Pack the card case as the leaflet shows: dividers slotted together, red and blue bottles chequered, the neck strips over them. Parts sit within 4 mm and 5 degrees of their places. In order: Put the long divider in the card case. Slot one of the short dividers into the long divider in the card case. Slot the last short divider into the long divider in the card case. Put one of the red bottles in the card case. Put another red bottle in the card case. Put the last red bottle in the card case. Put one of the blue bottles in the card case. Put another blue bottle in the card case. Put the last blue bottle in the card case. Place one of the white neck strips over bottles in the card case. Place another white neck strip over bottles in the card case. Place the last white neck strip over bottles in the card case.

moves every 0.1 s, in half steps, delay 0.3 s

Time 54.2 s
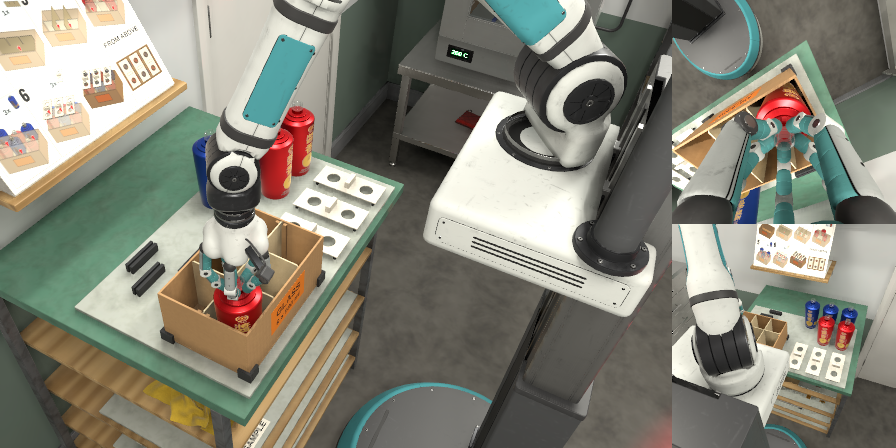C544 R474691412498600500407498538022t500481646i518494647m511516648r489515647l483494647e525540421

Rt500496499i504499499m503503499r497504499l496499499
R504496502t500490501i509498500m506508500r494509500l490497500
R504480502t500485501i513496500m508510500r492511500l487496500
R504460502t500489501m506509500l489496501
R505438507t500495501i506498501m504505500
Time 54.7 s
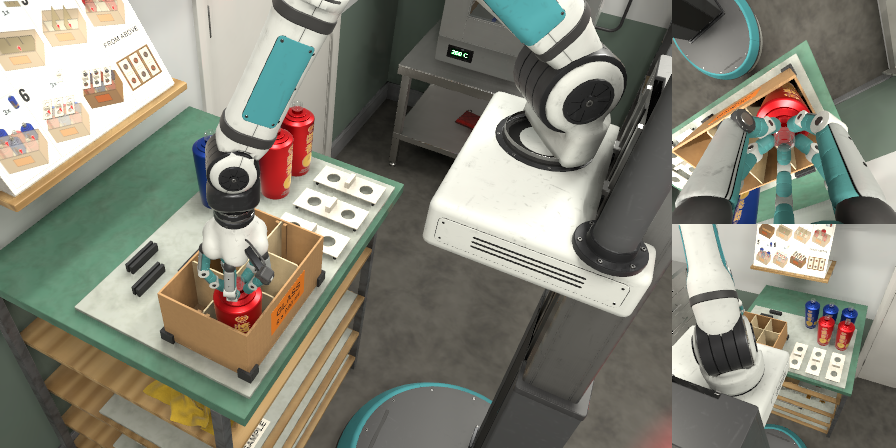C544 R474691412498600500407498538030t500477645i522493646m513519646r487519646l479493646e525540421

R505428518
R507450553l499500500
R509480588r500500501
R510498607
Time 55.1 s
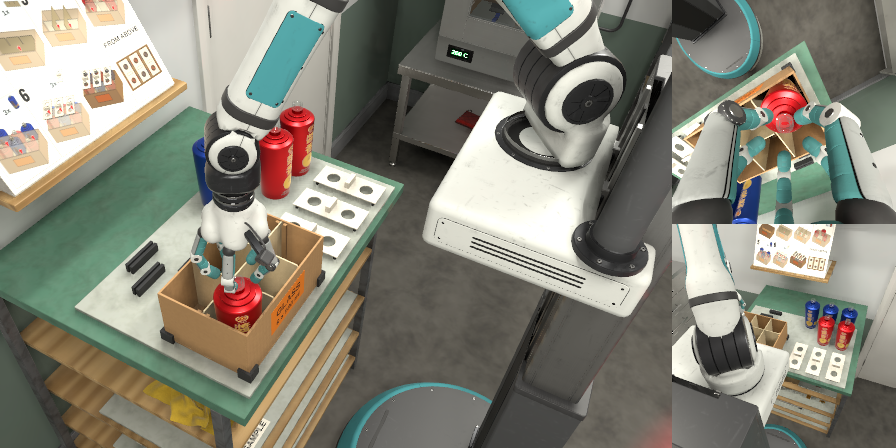C544 R474679414497600500407498538051t500466647i532490647m520527647r481527646l468490647e533532424

R510502610502502499500
R509502608
R510504607502502499500
R511504609502504499500
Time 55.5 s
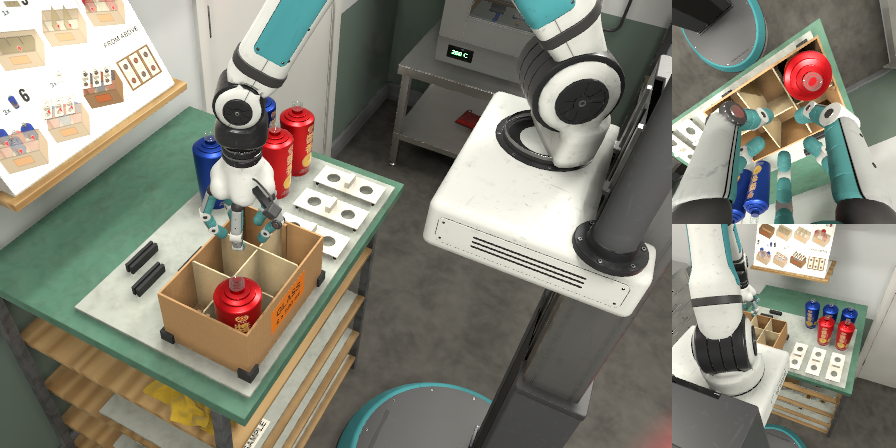C544 R475677436498600499408498538051t500466647i532490647m520527647r481527647l468490647e534530434

R511502609
R511502609502502499500
R511504609502504499500
R510504607
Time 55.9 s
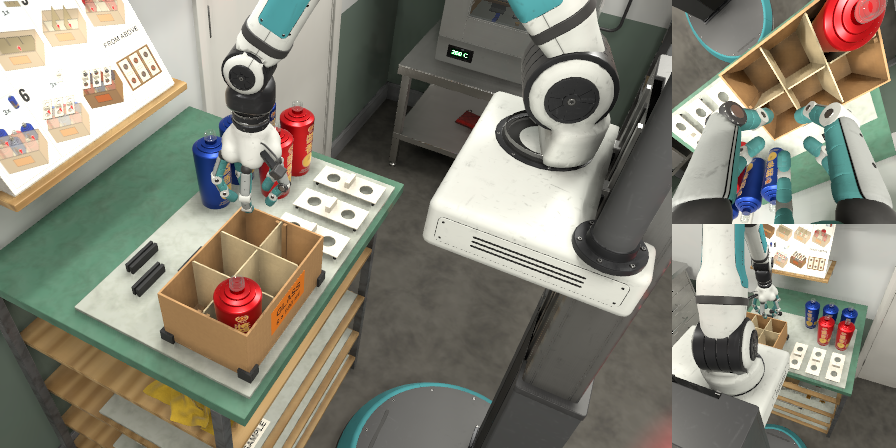C544 R477679460499600500408499540051t500466647i532490647m520527647r481527647l468490647e534532446

R509502608500504500500
R511502609
R511504609502502499500
R510504607502504499500
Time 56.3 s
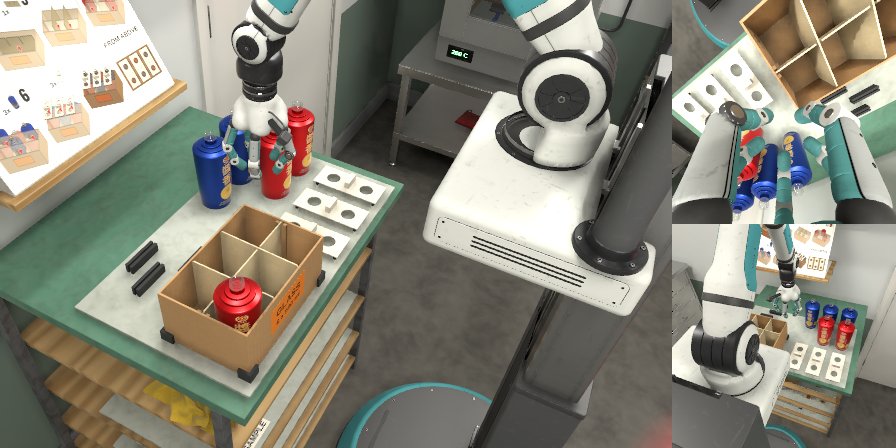C544 R478680484499600499409500543051t500466647i532490647m520527647r481527647l468490647e534535458

R509502605
R510502600503502501500
R511504590502502499500
R508504572502502499500
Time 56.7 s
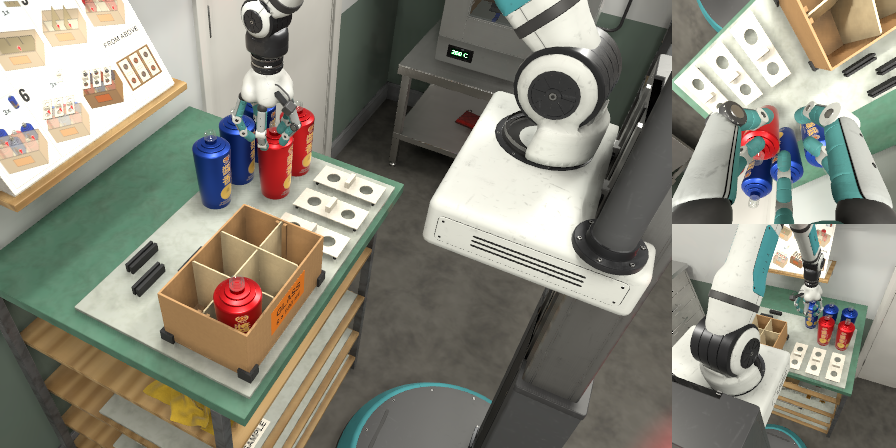C544 R480681508500600499410500544051t500466647i532490647m520527647r481527647l468490647e535541470

R505502553
R504500527
hold
R502498499
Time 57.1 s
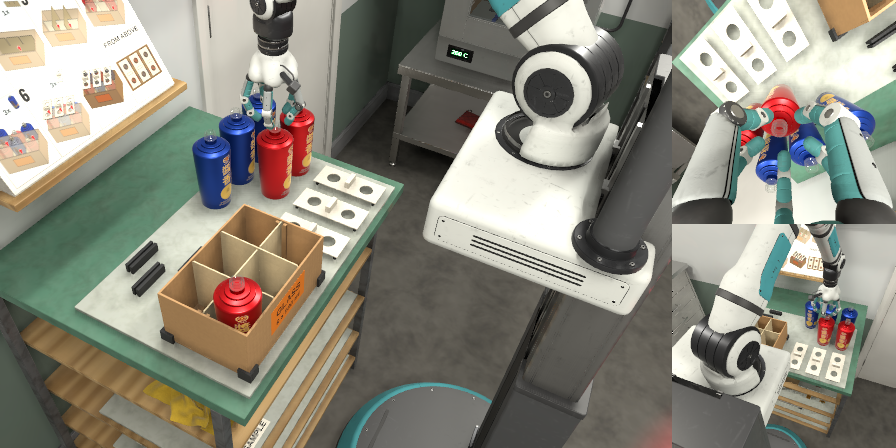C544 R481682524500600500411500545051t500466647i532490647m520527647r481527647l468490647e535546478

hold
hold
hold
hold
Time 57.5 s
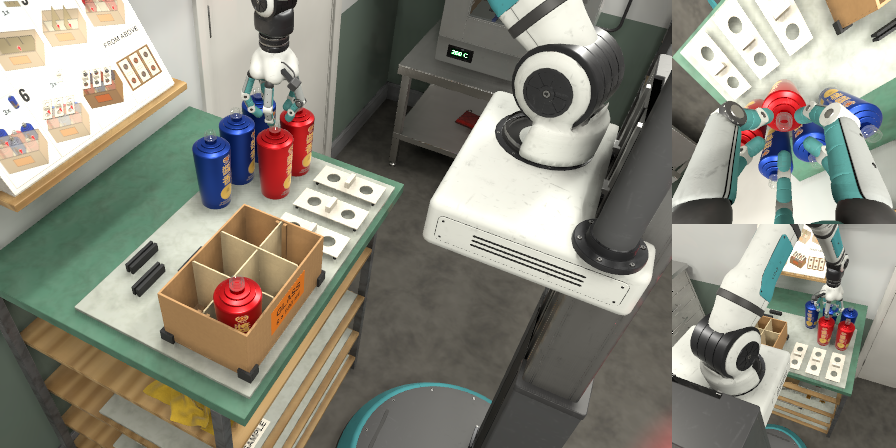C544 R481682525500600500411500545051t500466647i532490647m520527647r481527647l468490647e536547478

hold
R501498497
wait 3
R504516499t500504500i496501500m498497500r502496500l503501500
R504532499t500506500i494502500m497496500r503495500l505501500
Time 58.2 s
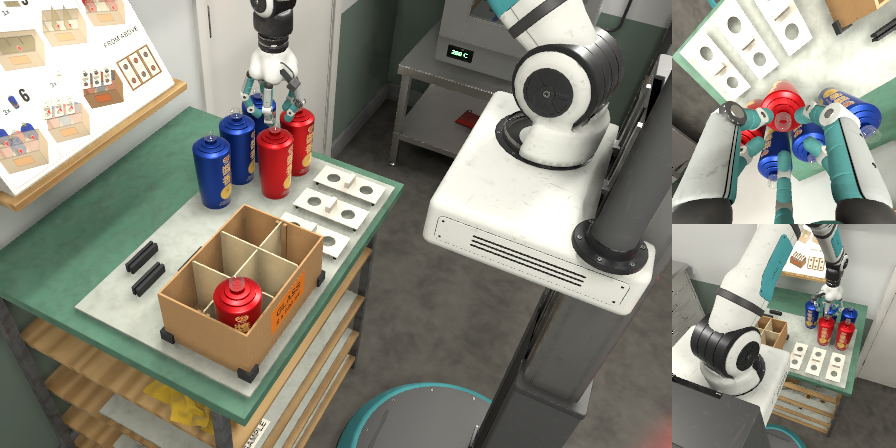C544 R481682525500600500411500545051t500466647i532490647m520527647r481527647l468490647e535547478

R503536501t500506500m497496500r503495500
R503532501t500506500i494502500m497496500r504495500l505502500
R503526501t500506500i494502500m497496500r504495500l505502500
R503516501t500506500i494502500m497496500r504495500l505502500
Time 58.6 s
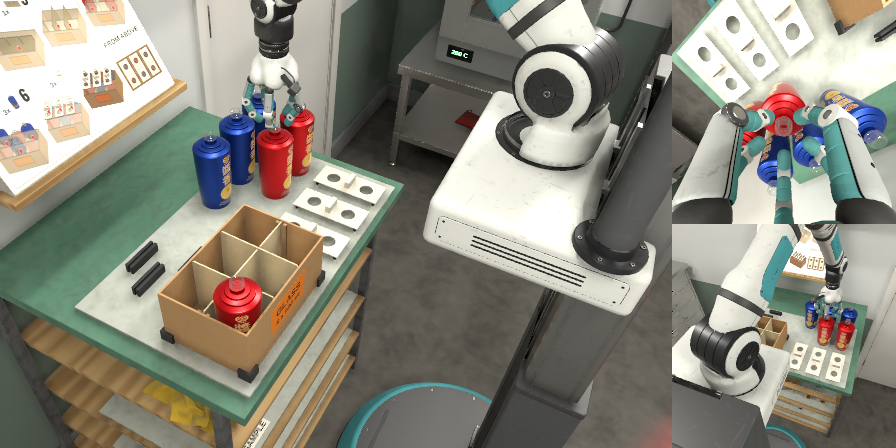C544 R481687525500600500411500545043t500471647i528491647m518525647r483523647l471491647e534550480

R502506499t500506500i494502500m497496500r504495500l505502500
Rt500506500i494502500m497496500r504495500l505502500
Rt500506500i494502500m497496500r504495500l505502500
Rt500501499i494502499m497495500r503496499l505501500
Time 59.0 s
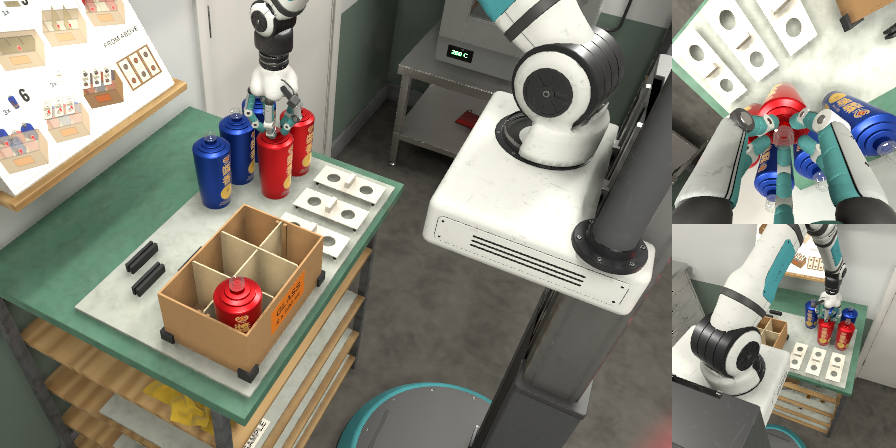C544 R481692525500600500411500545030t500478647i522493647m515520647r487518647l477493647e532553481

Ri498501499m497495500r501498499l506501500
Rm496495499l501500499
Rt500508497i490503495m495494496r507490495l509503496
Rt500519490i474509483m486481485r516477483l524508484
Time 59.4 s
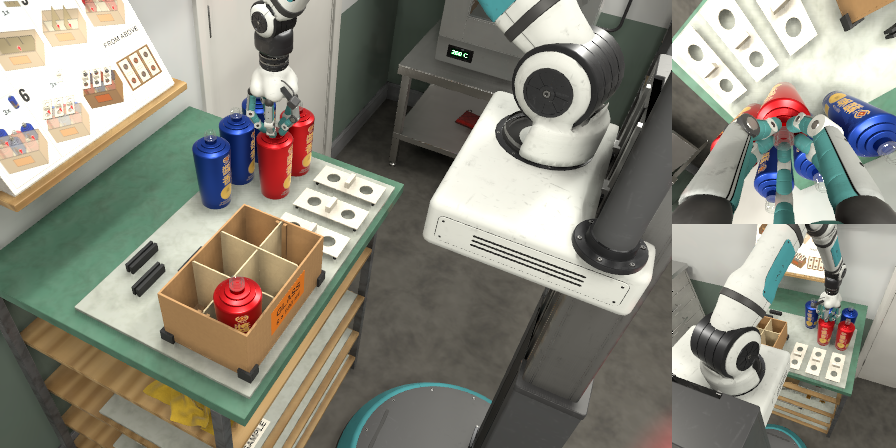C544 R481692525500600500411500545022t500481648i517494648m512516647r489516648l481494647e532552481

Rt500529481i462512469m478471471r524467468l537512470
Rt500531478i460513464m477468466r526465463l540513465
Rr525465463
Rt500529479l539511466
hold
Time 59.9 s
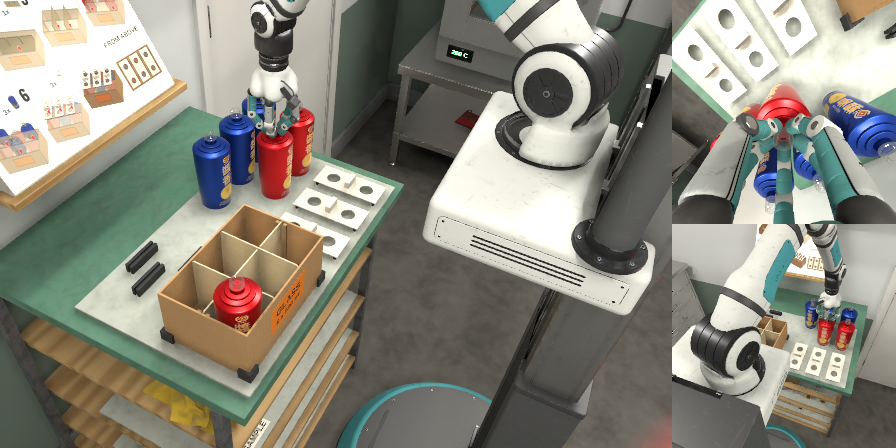C544 R481692525500600500411500545018t500483646i515495647m510513646r490514647l483495646e532553481

Rm477469467
hold
hold
hold
R503496501
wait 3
R503480498
R504464495
R503446491
R505432482
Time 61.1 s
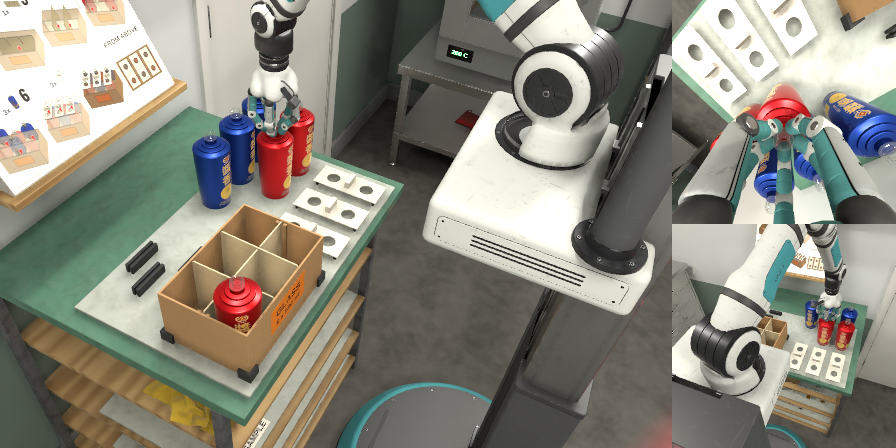C544 R481691525500600500411500545018t500483646i515495647m510513646r490514647l483495646e533552481

R508420466
R510420447
R511428432
R513438420
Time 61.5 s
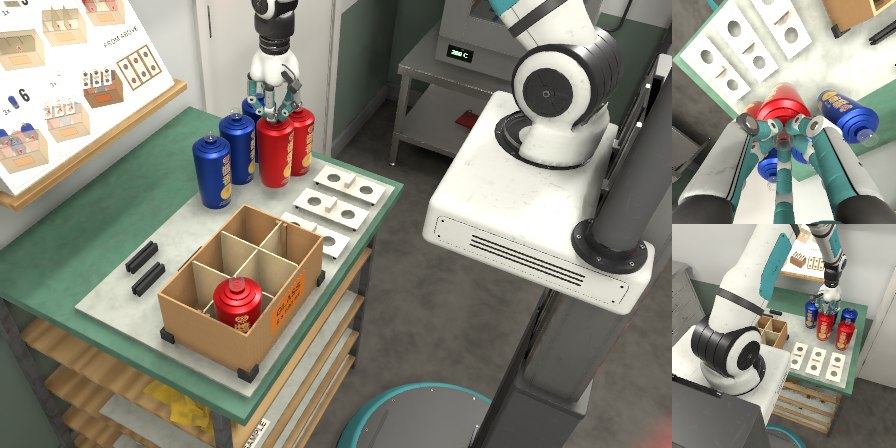C544 R482677521500600500411500545018t500483646i515495647m510513646r490514647l483495646e538542475

R516448414i461512465l540510465
R517456408
R518464405
R518466405
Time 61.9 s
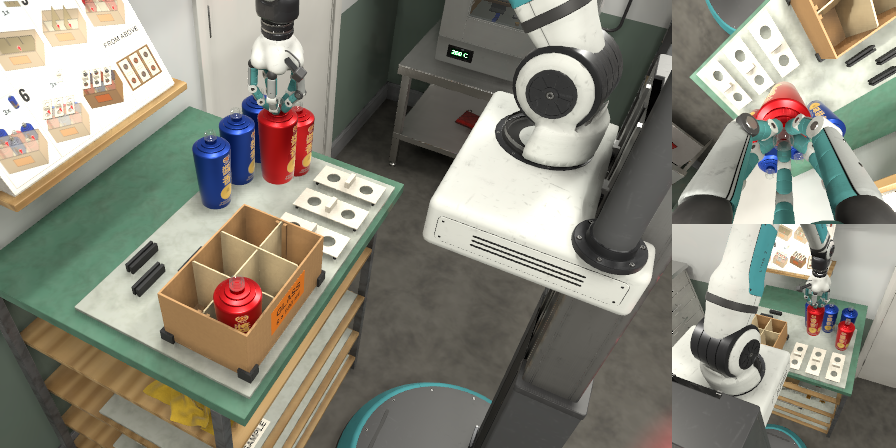C544 R485664504500600501411500545018t500483646i515495647m510513646r490514647l483495646e545530462

R518468405
R518472405
R516476404
R516480404
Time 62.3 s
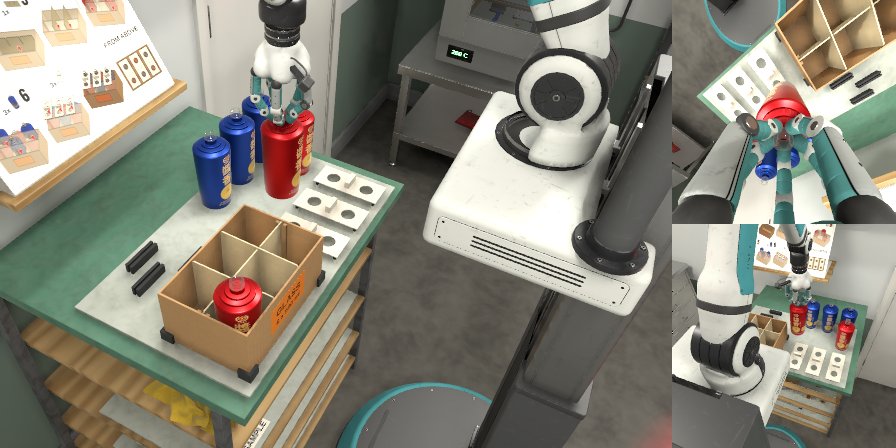C544 R488657483500600501411500545018t500483646i515495647m510513646r490514647l483495646e553522450

R517488411
R515496422
R511504439
R510506454
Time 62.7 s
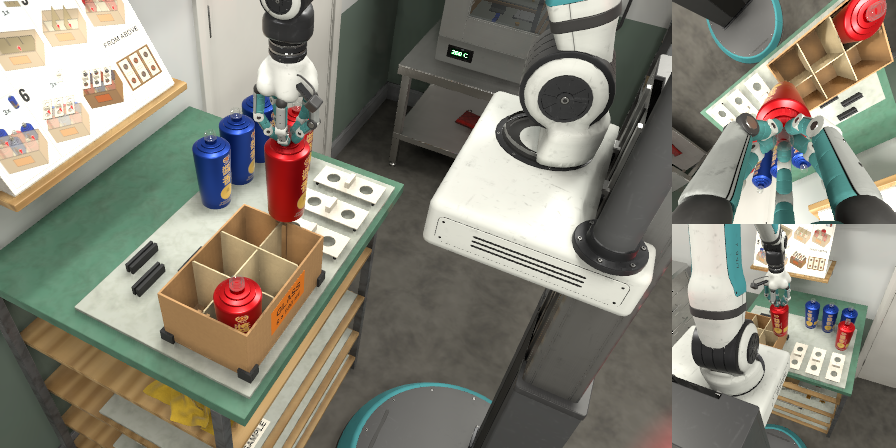C544 R492654462500600501411500545018t500483646i515495647m510513646r490514647l483495646e560517441

R509502477
R504498495
hold
hold
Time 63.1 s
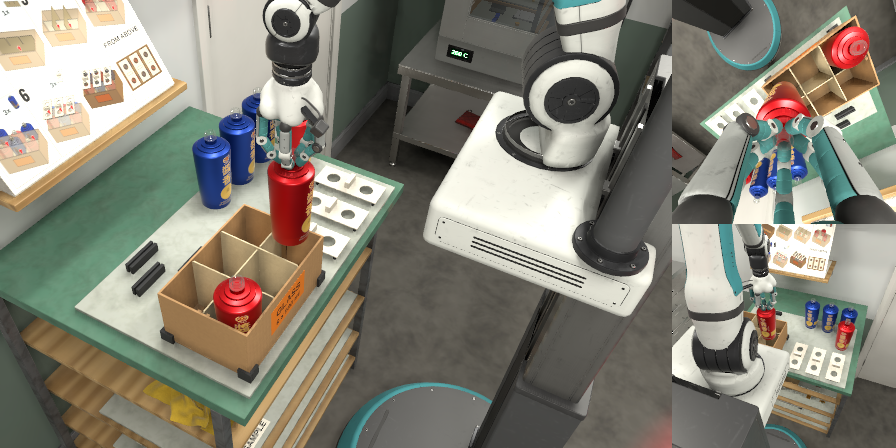C544 R494655451500600501411500545018t500483646i515495647m510513646r490514647l483495646e561517438

hold
hold
hold
hold
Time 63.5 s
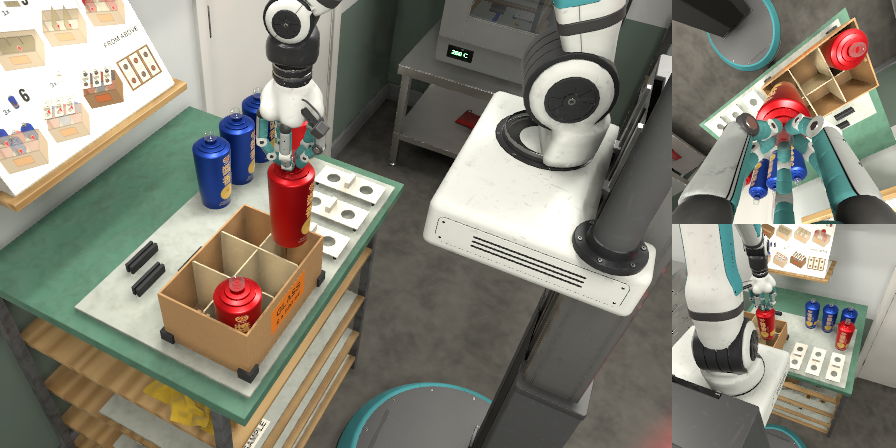C544 R494655451500600500411500545018t500483646i515495647m510513646r490514647l483495646e560517438

hold
R503512501
R503528501
R504534502
R504536502501500502500
R504548502i461512466r524464463
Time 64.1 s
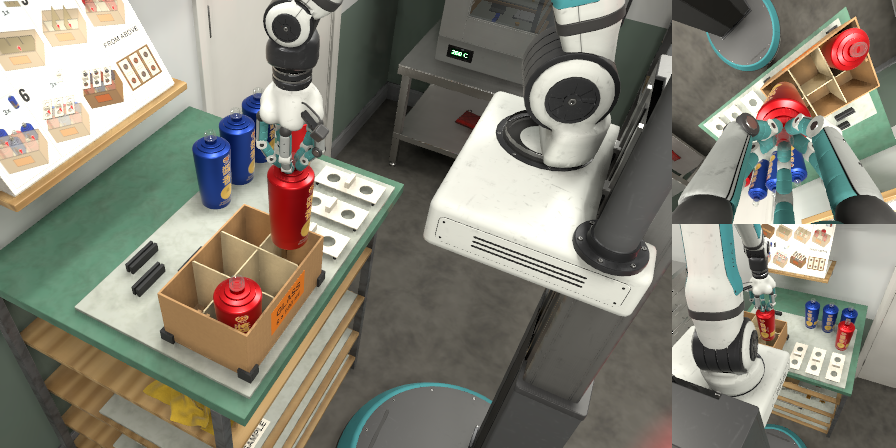C544 R494659451501600500411500545018t500483646i515495647m510513646r490514647l483495646e557518439

R504560499
R503572501
R503578501
R504570502500500500500
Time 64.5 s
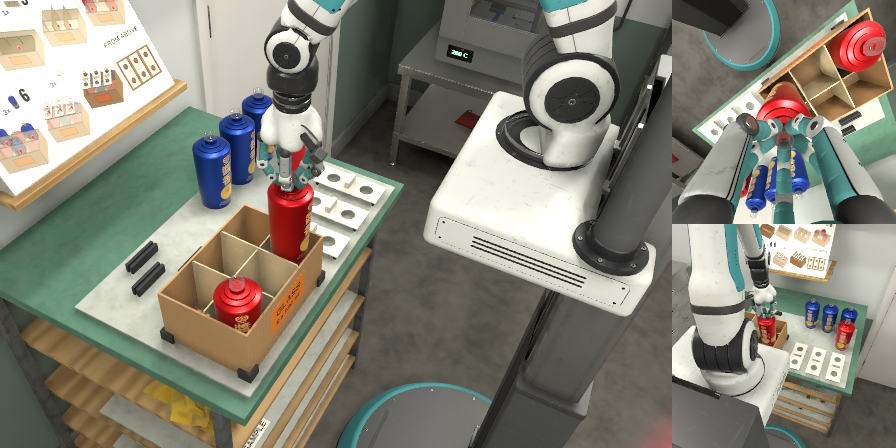C544 R494671451500600501411500546018t500483646i515495647m509513646r490514647l483495646e548522440

R504556502
R506540501
R504526499
R503510501
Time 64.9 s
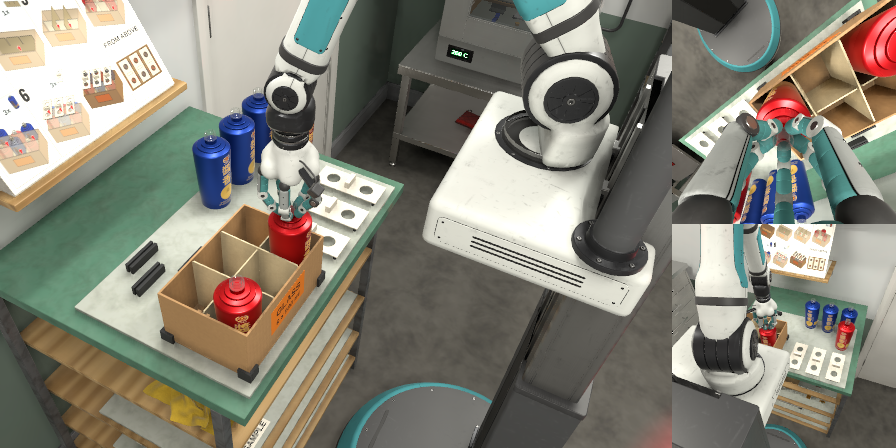C544 R493687451501600501411500546018t500483646i515495647m509513646r490514647l483495646e534531443

R503500501
hold
hold
R503500501t500516491i478507486m487482486r514479484l523506485
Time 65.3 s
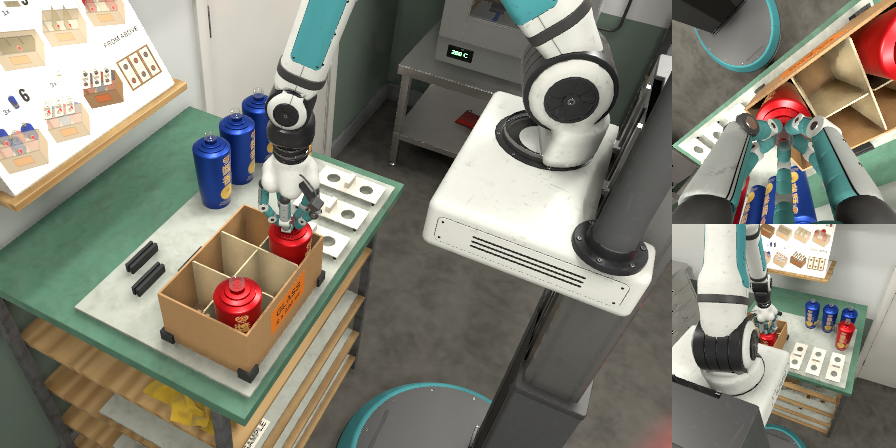C544 R494691451500600501411500546017t500483646i515495647m509513646r490514647l483495646e531534444

R503502501t500500499i499500500m500499500r500499500l501500500
Rt500499500i501500500m500501500r500501500l499500500
hold
Rt500500499i500500499m500500499r500500499l500500499
Ri500500499m500500499r500500499
Rt500496499i504499499m503503499r497503499l496498499
R504498502t500491500i509497499m506507500r494508499l492497499
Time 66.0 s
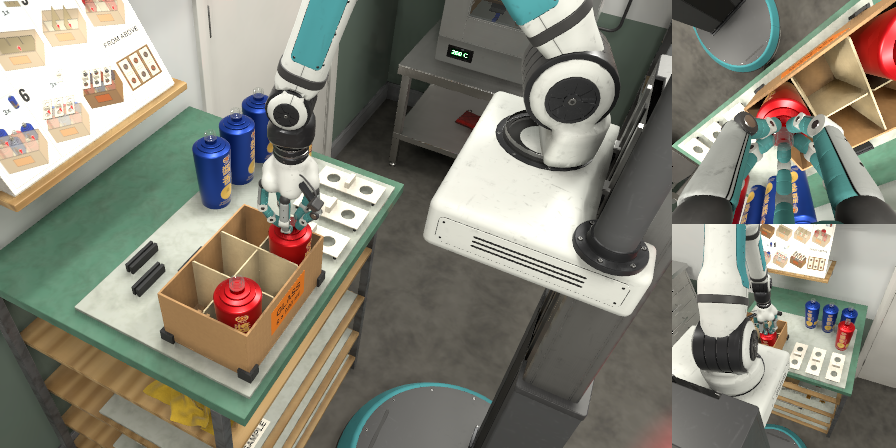C544 R493691451500600501411500546022t500481647i518494647m511515647r489516648l481494647e531534444

R504482502t500488501i512496500m508510501r492510499l489496500
R504462502t500489501i512496501m507510501r493509500l490497501
R503442505t500494500i507498500r496505500
R504432517t500498500i503499500m502503500
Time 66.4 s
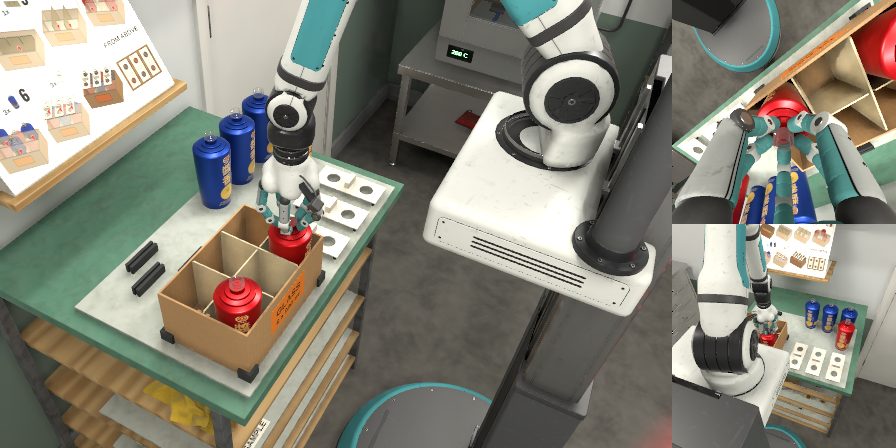C544 R494691451500600501411500546034t500474646i523493646m514519646r485520647l476492646e532533444

R503450551l499500500
R502476584
R500496602
R499504605
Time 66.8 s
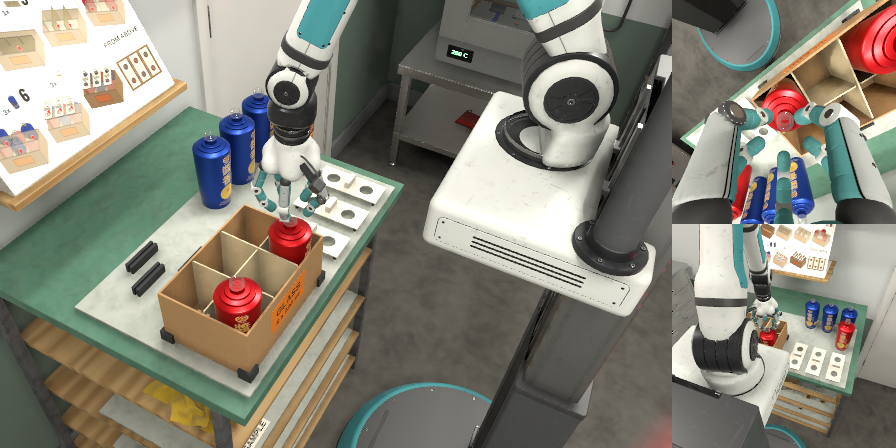C544 R494679454500600501411500545051t500466647i531490646m520527646r480527646l468490647e542526444

R502506603
R502506603
R504506604
R504506604
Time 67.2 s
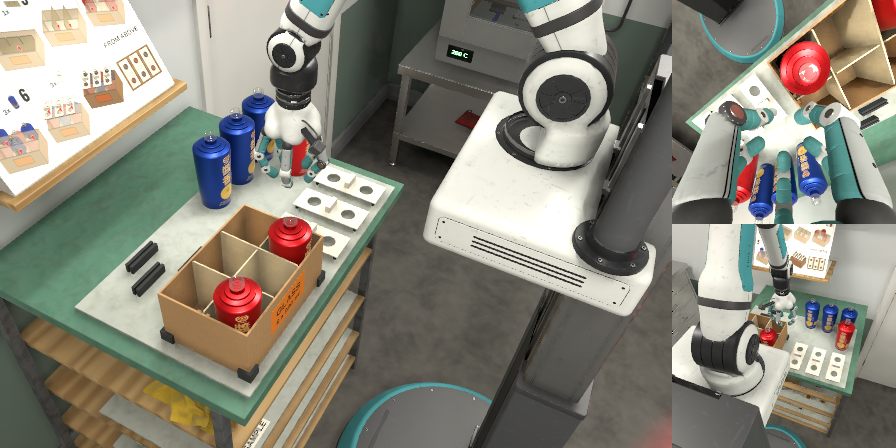C544 R493678476500600500411500545051t500466647i531490646m520527646r480527646l468490647e542529455

R502506603
R502506603
R502506603
R502504603
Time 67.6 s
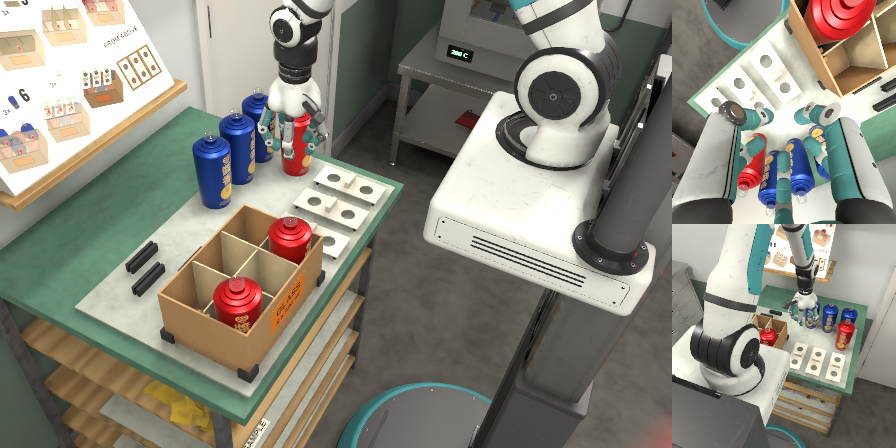C544 R493680499500600500411500545051t500466647i531490646m520527646r480527646l468490647e541534467

R502502603
R502502603
R501502594500500500500
R502502584
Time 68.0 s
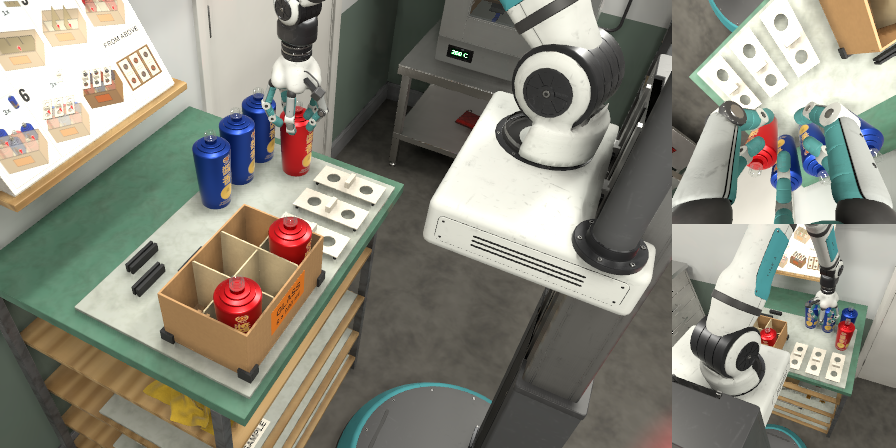C544 R493681522500600500411500545051t500466647i531490646m520527646r480527646l468490647e541542479

R502500567
R502498549
R503498525
hold
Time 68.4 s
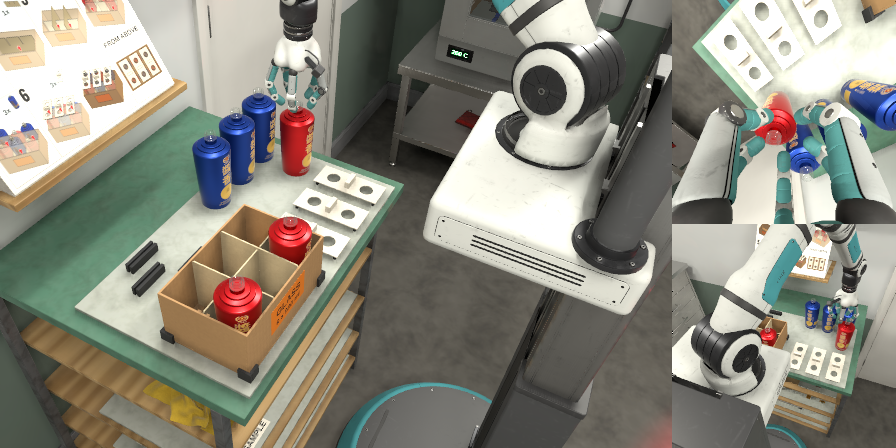C544 R493682543501600499411501545051t500466647i531490646m520527646r480527646l468490647e541550488

R501498497
hold
hold
hold
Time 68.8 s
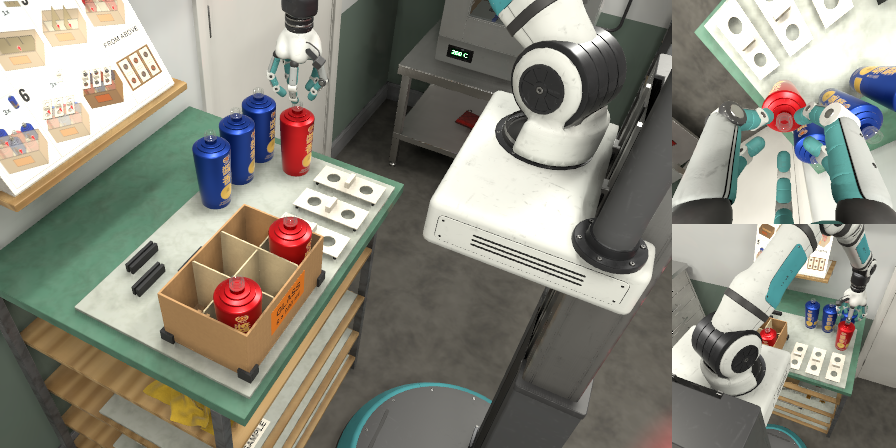C544 R493682548500600500411501545051t500466647i531490646m520527646r480527646l468490647e541551489

hold
R501498497
hold
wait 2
R502514499t500504500i497501500m498498500r502498500l504501500
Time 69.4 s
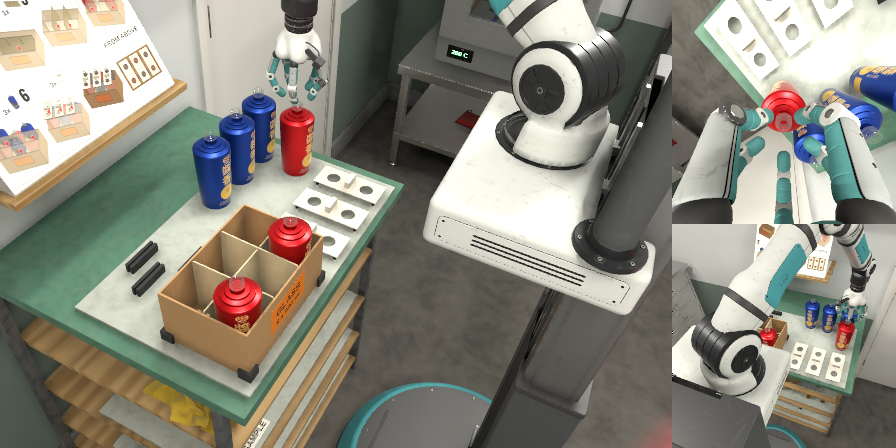C544 R492682547500600500411500545051t500466647i531490646m520527646r480527646l468490647e541551489

R503530501t500505500i496501500m497496500r503496500l505501500
R501536502t500505500i496501500l505501500
R502534499t500505500i496501500m497496500r503496500l505502500
R502526499t500505500i496501500m497496500r503496500l505502500
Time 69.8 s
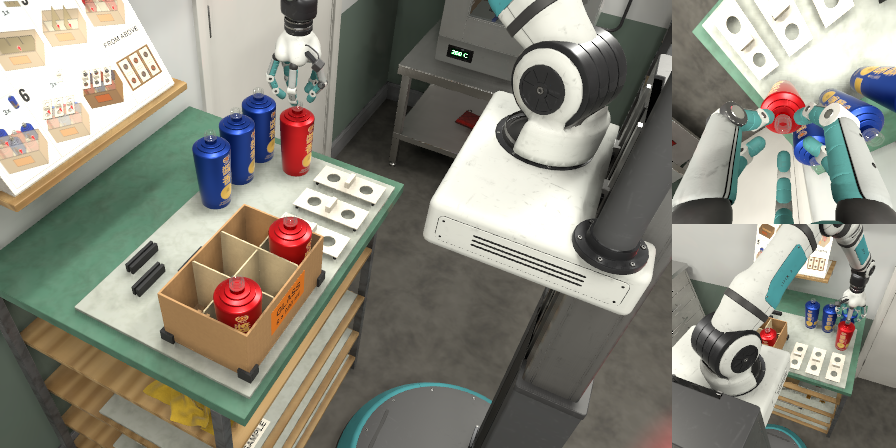C544 R492685547501600500411501545046t500470647i529491646m519525647r481525646l471491647e540554490

R502516499t500505500i496501500m497496500r503496500l505502500
R502506499t500505500i496501500m497496500r503496500l505502500
Rt500505500i496502500m497496500r503496500l505502500
Rt500505500i496502500m497496500r503496500l505502500
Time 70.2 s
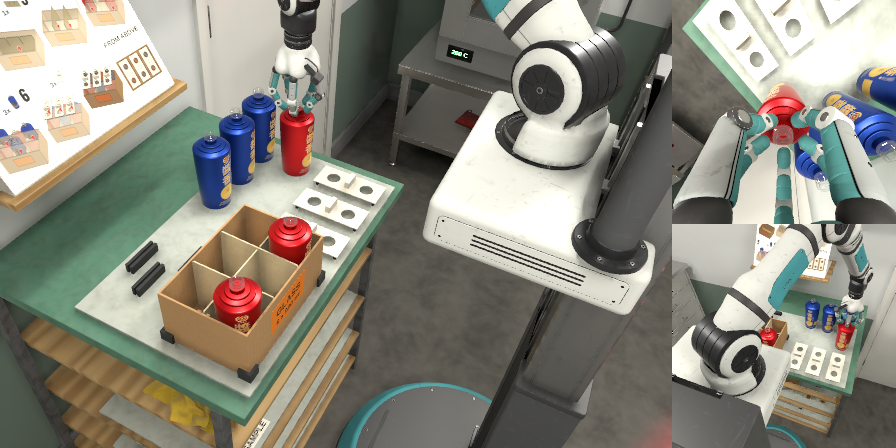C544 R492692548501600500411501545034t500476647i525492646m515521647r485521647l476492647e539557492

Rt500505500i496502500m497496500r503496500l506502500
Rt500500499i495501500m497496500r503496500l504501500
Rt500499499i495501500m497496500r503496500l501500499
Ri495501500m500500499r500500499
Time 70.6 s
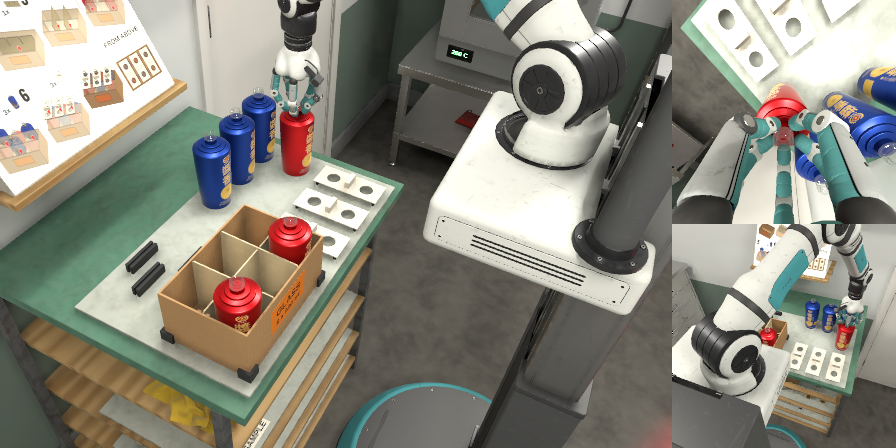C544 R493692548500600500411500545024t500481647i521494647m512516647r488516647l481495647e539558492

Rt500508497i492503496m494493495r506493495l512504494
Rt500519491i478508485m486481485r515481485l527509484
Rt500523487i472510478m482475479r519474478l533511477
Ri472509479m482475479
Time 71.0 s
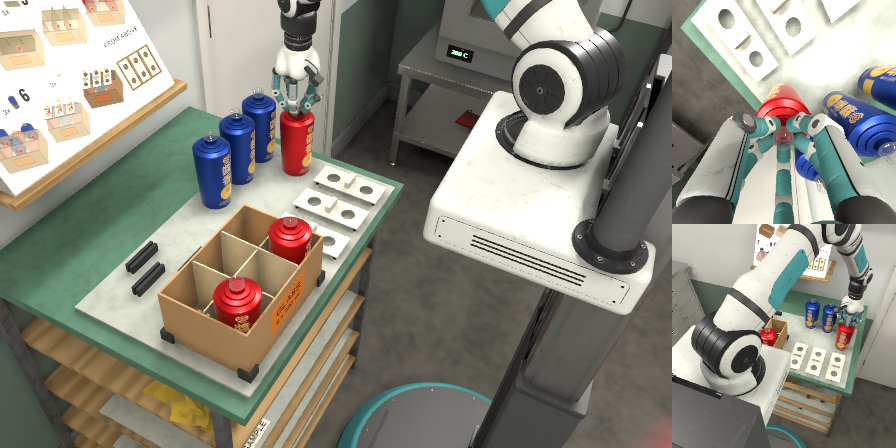C544 R492692548500600500411500545022t500481646i517494647m511515646r489515647l482494647e539558492

Rt500520487i472508479l531509478
hold
Rr517475479
R502494499
R502480496
R500462493t500521486i470509477m481474477r518474477l532510476
R496444481t500524484i467510473m479471473r520471473l535511472
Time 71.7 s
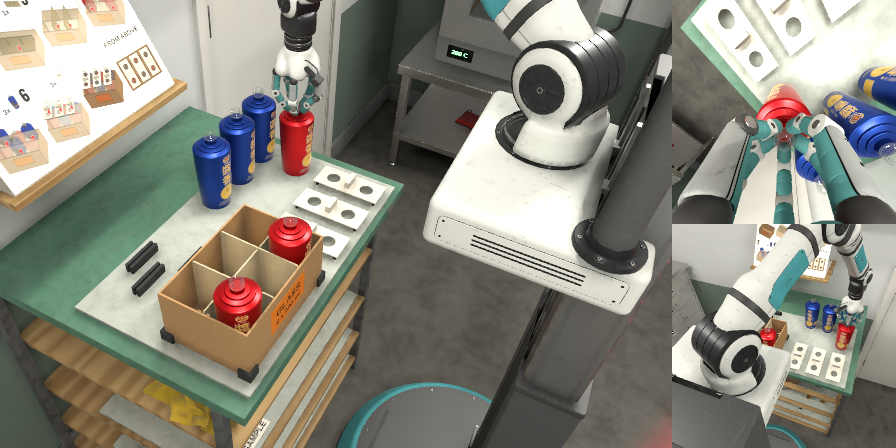C544 R492692548501600500411501545018t500483646i517495646m510514646r490514646l484495647e539558492

R492432464t500527481i464511469m477469469r522468469l538512467
R485426443t500528480i463512467m477468467r523467467l540512465
R481430426
R479440413
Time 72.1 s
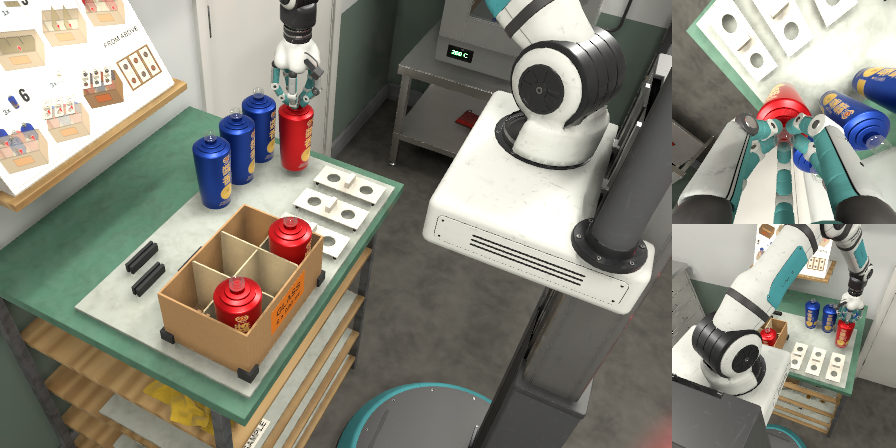C544 R492684545500600500411500545018t500483646i516495646m510514646r490514646l484495647e541550487

R477448407
R475452403
R475456403
R475458403
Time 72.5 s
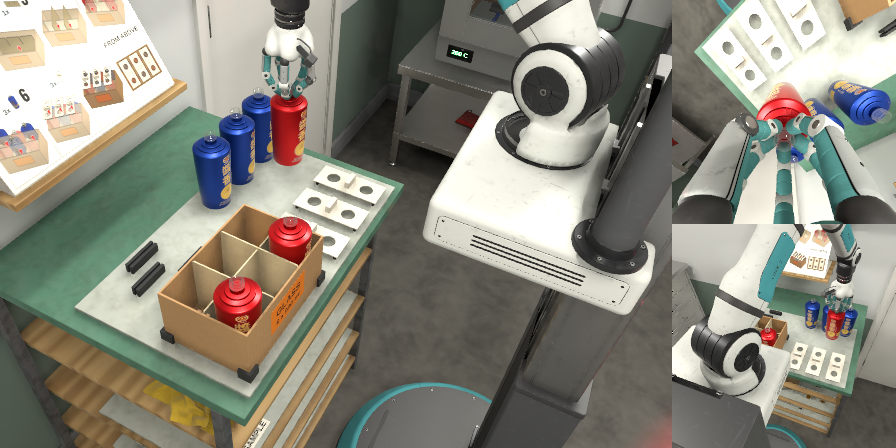C544 R487670528500600500411500545018t500483646i516495646m510514646r490514646l484495647e543537474

R475458403
R475462403
R477466402
R475470400
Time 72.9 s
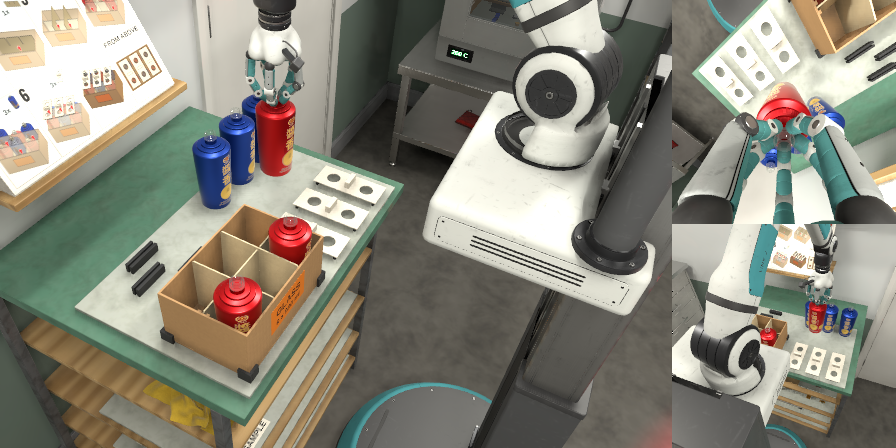C544 R481661506500600501411500545018t500483646i516495646m510514646r490514646l484495647e544529461

R474476399
R474482399
R474486399
R474492399
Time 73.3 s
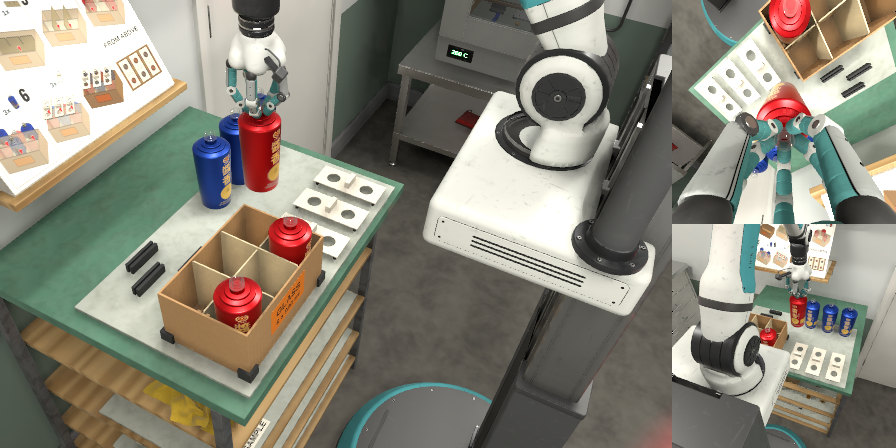C544 R475655484501600501411500545018t500483646i516495646m510514646r490514646l484495647e546525450

R475498400i463512466r522468467l539512466
R477504407
R478506415
R484504434
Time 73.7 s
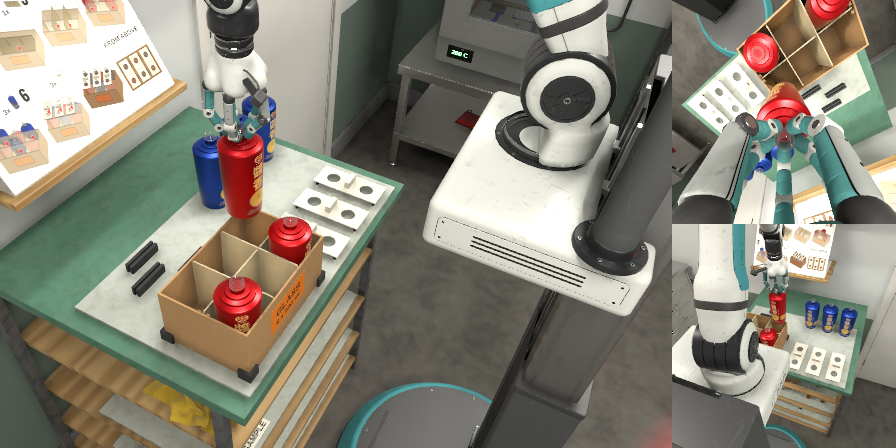C544 R469653461501600501411500545018t500483646i516495646m510514646r490514646l484495647e544524442

R489502452
R497500475
hold
R504494502
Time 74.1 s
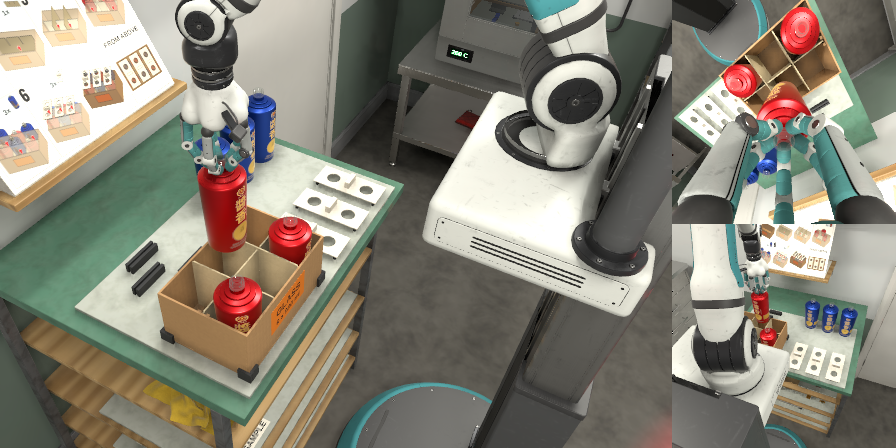C544 R464655443501600500411500545018t500483646i516495646m510514646r490514646l484495647e541526436

hold
hold
hold
hold
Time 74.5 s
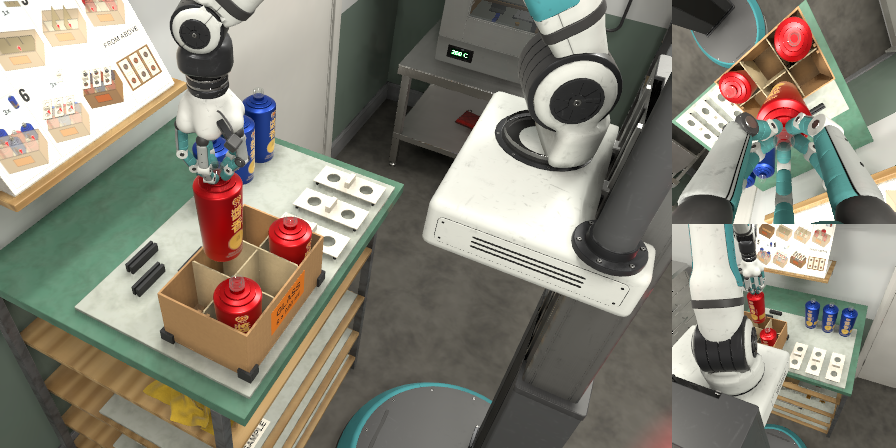C544 R464656441501600500411500545018t500483646i516495646m510514646r490514646l484495647e541526436

R505496504
hold
hold
hold
R503508501501500502500
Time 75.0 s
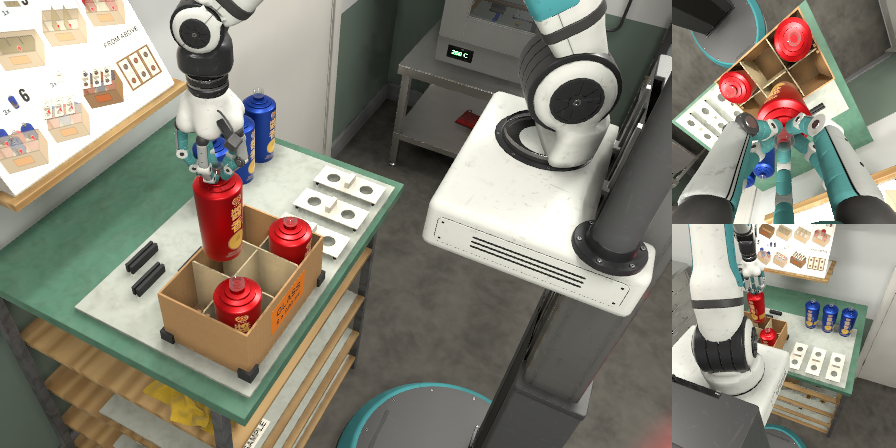C544 R464656442501600500411501545018t500483646i516495646m510514646r490514646l484495647e541526436

R506522501
R506530501
R503534501
R503548501
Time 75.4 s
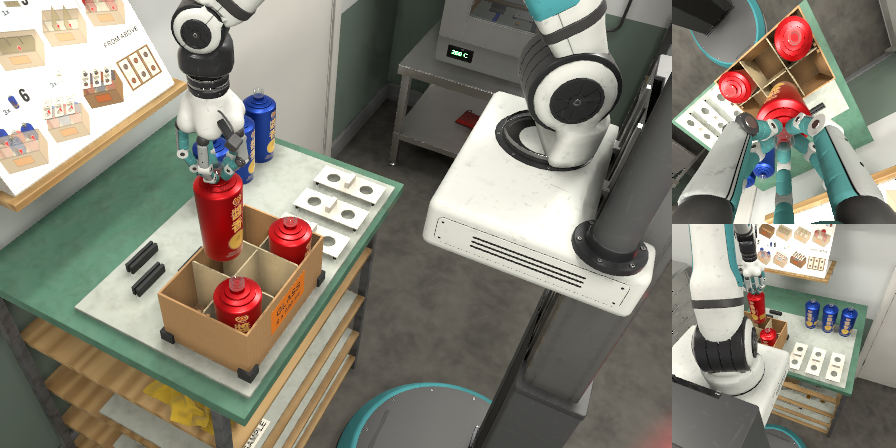C544 R464658442500600500411500545018t500483646i516495646m510514646r490514646l484495647e539527436

R503560501
R504572502i463513466m478467468l539513466
R504578502
R504572502
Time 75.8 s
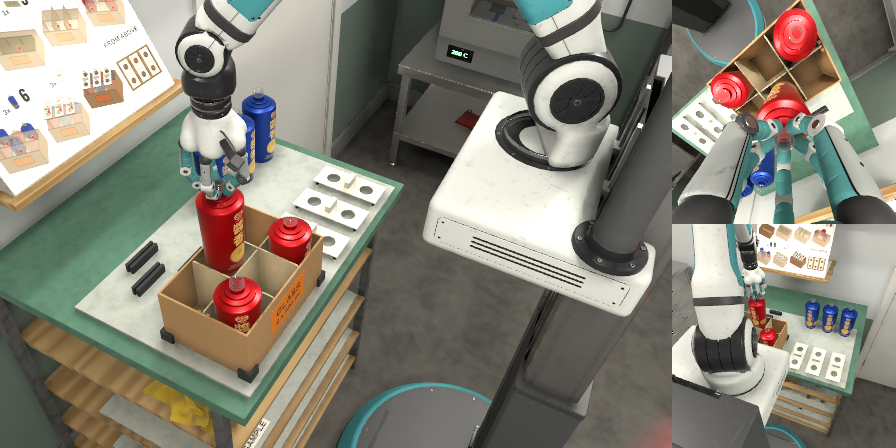C544 R464668441500600500411500545018t500483646i516495646m510514646r490514646l484495647e533532436

R503556501501500502500
R503538501
R504524499
R506510501
